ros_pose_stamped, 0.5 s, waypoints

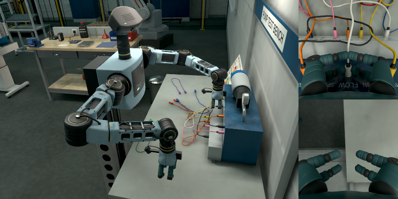R 343 -400 185, 0 0 -100, 1 100 0, 29, tips 19 -22 109, 19 23 109, -19 23 109, -19 -23 109. L 521 190 145, 0 0 -100, 2 100 0, 0, tips 19 4 108, 19 -5 107, -19 -12 108, -19 12 108. Base. Camera 482 -1048 917, -25 83 -50, 96 26 -6
right_pose: {position: {x: 0.3427, y: -0.4004, z: 0.1850}, orientation: {x: 0.005, y: 1.000, z: -0.001, w: 0.002}}
right_gripper: {position: 0.0290}
right_thumb: {thumb_x: 0.0186, thumb_y: -0.0225, thumb_z: 0.1094}
right_index: {index_x: 0.0186, index_y: 0.0227, index_z: 0.1090}
right_middle: {middle_x: -0.0186, middle_y: 0.0227, middle_z: 0.1089}
right_ring: {ring_x: -0.0186, ring_y: -0.0227, ring_z: 0.1093}
left_pose: {position: {x: 0.5210, y: 0.1895, z: 0.1449}, orientation: {x: -0.008, y: -1.000, z: 0.000, w: 0.001}}
left_gripper: {position: 0.0000}
left_thumb: {thumb_x: 0.0186, thumb_y: 0.0042, thumb_z: 0.1076}
left_index: {index_x: 0.0186, index_y: -0.0054, index_z: 0.1073}
left_middle: {middle_x: -0.0186, middle_y: -0.0116, middle_z: 0.1076}
left_ring: {ring_x: -0.0186, ring_y: 0.0120, ring_z: 0.1078}
base: {forward: 0.0000, left: 0.0000, turn_left: 0.000}

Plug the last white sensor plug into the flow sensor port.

right_pose: {position: {x: 0.3430, y: -0.4005, z: 0.1847}, orientation: {x: 0.005, y: 1.000, z: -0.001, w: 0.000}}
right_gripper: {position: 0.0293}
right_thumb: {thumb_x: 0.0186, thumb_y: -0.0223, thumb_z: 0.1087}
right_index: {index_x: 0.0186, index_y: 0.0228, index_z: 0.1092}
right_middle: {middle_x: -0.0186, middle_y: 0.0229, middle_z: 0.1091}
right_ring: {ring_x: -0.0186, ring_y: -0.0226, ring_z: 0.1094}
left_pose: {position: {x: 0.5300, y: 0.1894, z: 0.1451}, orientation: {x: -0.007, y: -1.000, z: 0.000, w: -0.001}}
left_thumb: {thumb_x: 0.0186, thumb_y: -0.0078, thumb_z: 0.0966}
left_index: {index_x: 0.0186, index_y: 0.0126, index_z: 0.0896}
left_middle: {middle_x: -0.0186, middle_y: 0.0081, middle_z: 0.0891}
left_ring: {ring_x: -0.0186, ring_y: -0.0080, ring_z: 0.0892}
base: {forward: -0.0002, left: 0.0000, turn_left: 0.000}
